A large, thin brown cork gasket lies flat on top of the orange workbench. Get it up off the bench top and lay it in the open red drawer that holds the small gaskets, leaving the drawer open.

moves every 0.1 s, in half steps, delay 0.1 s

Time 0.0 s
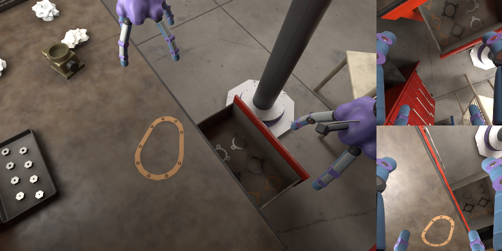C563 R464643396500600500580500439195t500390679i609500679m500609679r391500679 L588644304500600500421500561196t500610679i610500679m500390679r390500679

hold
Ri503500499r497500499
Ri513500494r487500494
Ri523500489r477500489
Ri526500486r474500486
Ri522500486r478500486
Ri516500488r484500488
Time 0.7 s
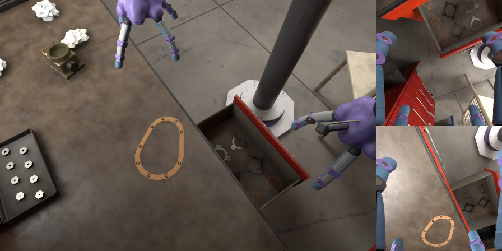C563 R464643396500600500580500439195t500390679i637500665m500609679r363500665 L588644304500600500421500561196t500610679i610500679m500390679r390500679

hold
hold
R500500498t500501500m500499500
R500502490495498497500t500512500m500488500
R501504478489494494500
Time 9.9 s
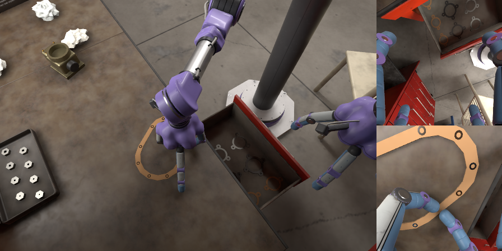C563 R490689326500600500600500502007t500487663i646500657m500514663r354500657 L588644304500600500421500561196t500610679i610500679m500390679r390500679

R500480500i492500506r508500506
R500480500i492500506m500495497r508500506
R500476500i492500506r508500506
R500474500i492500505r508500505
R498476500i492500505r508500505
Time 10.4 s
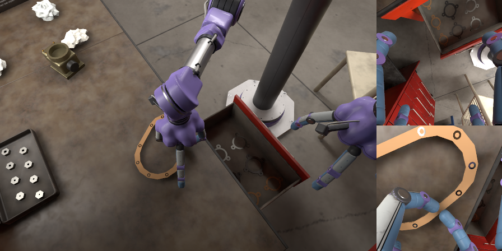C563 R490683326500600500600500502007t500487663i633500668m500514663r367500668 L588644304500600500421500561196t500610679i610500679m500390679r390500679

R500486500t500505497i493500504r507500504
R500494500i493500504r507500504
hold
Rt500504497i495500502r505500502
hold
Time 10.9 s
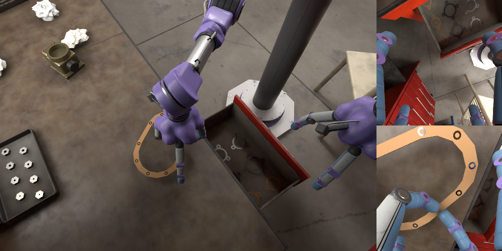C563 R490681326500600500600500502007t500487663i623500673m500514663r377500673 L588644304500600500421500561196t500610679i610500679m500390679r390500679

R509500506
R527500516498496502500
R549498529495492503500
R570494539495488503500
R584496548493486503500
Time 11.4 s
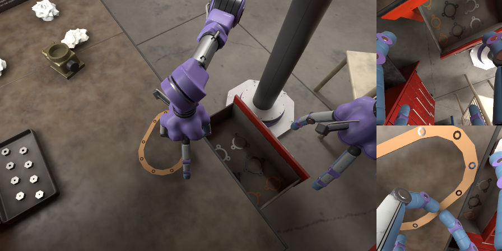C563 R497680330499600497600502505007t500487663i621500674m500514663r379500674 L588644304500600500421500561196t500610679i610500679m500390679r390500679

R593502554493486503500
R596508559493486503500
R597508557494484501500
R597506557494482499500
R594504558494482499500
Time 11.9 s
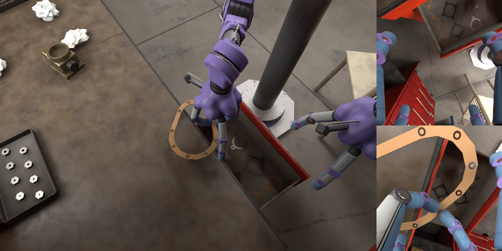C563 R518680342496599489598506517007t500487663i621500674m500514663r379500674 L588644304500600500421500561196t500610679i610500679m500390679r390500679

R591506562495484497500
R587508565495484495500
R581526562498482491500
R575554552502482490500
R561580533508482489500
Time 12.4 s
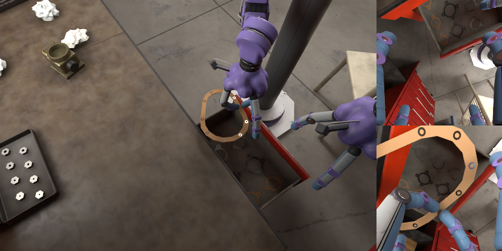C563 R543684360502598482594504533007t500487663i621500674m500514663r379500674 L588644304500600500421500561196t500610679i610500679m500390679r390500679

R541598509512484490500
R525606489512488492500
R514606472511490496500
R509604465509492498500
R508604463508494502500
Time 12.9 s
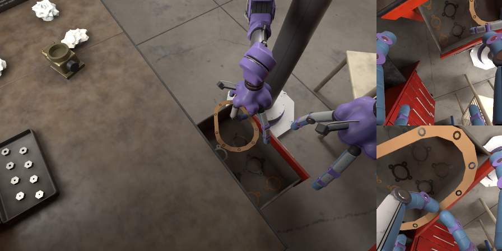C563 R552707360510599492590495544007t500487663i621500674m500514663r379500674 L588644305500600500421500561196t500610679i610500679m500390679r390500679

R504602462505496505500
R503600458505496507500t500505496m500496498
R495600454502496509500
R492600451500498510500
R489598457498500510500
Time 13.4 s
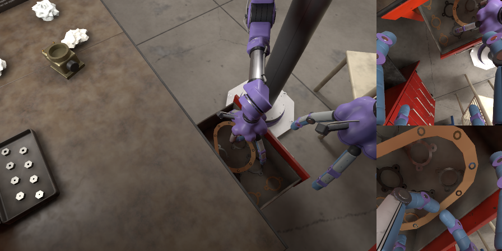C563 R553734350507600501588493547007t500487663i621500674m500514663r379500674 L588644304500600500421500561196t500610679i610500679m500390679r390500679

R491594465498500508500
R492582478496500507500t500504497m500494496
R494564489
R496542497
hold
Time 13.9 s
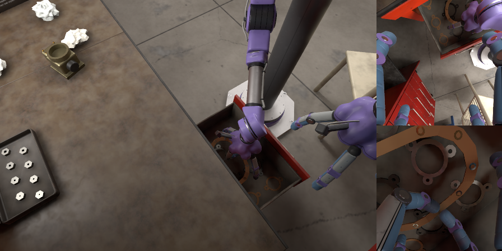C563 R550758343501600502588498548007t500488663i621500674m500515664r379500674 L588644304500600500421500561196t500610679i610500679m500390679r390500679

R498502498
hold
hold
R502512502
R503524505t500503498i502500499m499496497r497500499
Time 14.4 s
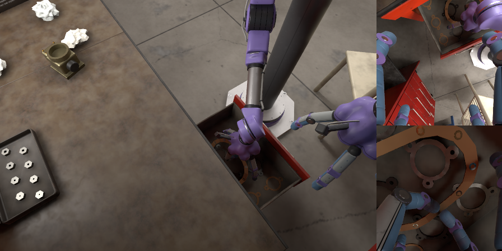C563 R550760343501600500588499548007t500488663i621500674m500515664r379500674 L588644304500600500421500561196t500610679i610500679m500390679r390500679

R501530504t500502498i505500498r495500498
R498524502i507500497r494500497
R498514502i507500496m500497498r494500497
R500506502i506500497r494500496
Ri505500497r494500497
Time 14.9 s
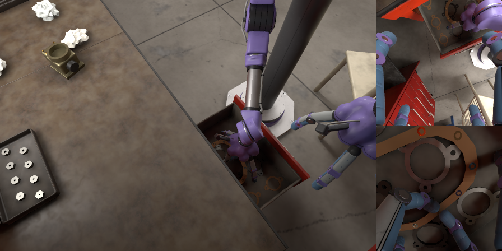C563 R550765343501600500588499548007t500487663i627500671m500514663r373500671 L588644304500600500421500561196t500610679i610500679m500390679r390500679

Ri504500497r495500497
Ri503500498
Ri503500498r498500498
Rt500501499i502500499m500498499r499500499
Ri499500501m500499500
Rt500499500i497500502m500501500r501500501
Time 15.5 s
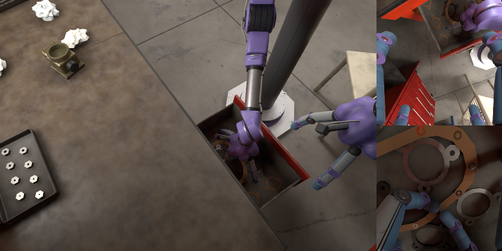C563 R550765344501600500588499548007t500487663i635500667m500514663r366500667 L588644304500600500421500561196t500610679i610500679m500390679r390500679

Rt500497500m500504500
Rt500494500m500506500
Rt500489500i505500497m500510500r495500496
Ri507500495r491500493
Ri512500491r490500492
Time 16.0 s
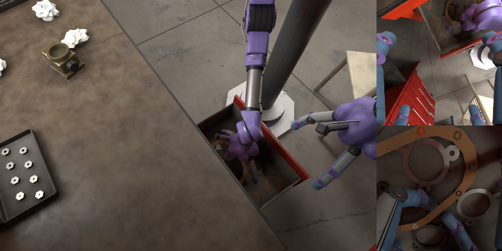C563 R550766344501600500588499548026t500477663i638500665m500523663r363500665 L588644304500600500421500561196t500610679i610500679m500390679r390500679

Ri506500495m500502500r492500494
hold
R500498500t500495500i505500496m500505500
R500484500r499500499
R500468500
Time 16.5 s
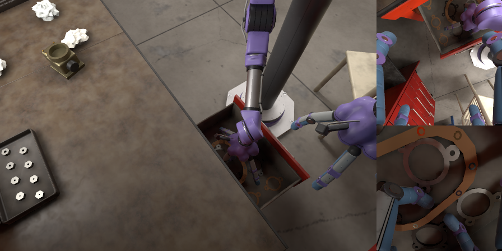C563 R550765344501600500588499548034t500473663i643500660m500527663r355500658 L588644304500600500421500561196t500610679i610500679m500390679r390500679

R500448498i503500497
R500434498
R500418500
R501406504
R501398506
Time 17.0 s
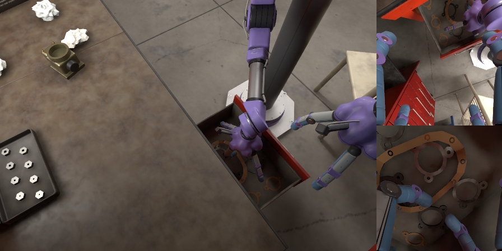C563 R550746344501600499588500548039t500471663i643500660m500530663r354500658 L588644304500600500421500561196t500610679i610500679m500390679r390500679

R503398507
R499402506500500500500
R497408505
R497424505
R498444502
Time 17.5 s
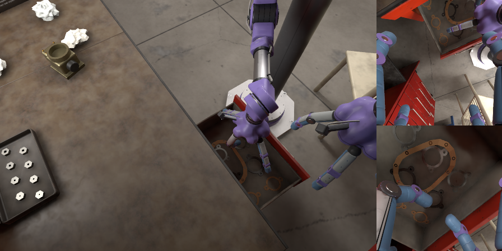C563 R550721346500600498588501548039t500471663i643500660m500530663r354500658 L588644304500600500421500561196t500610679i610500679m500390679r390500679

R498470500
hold
hold
R500500500
hold
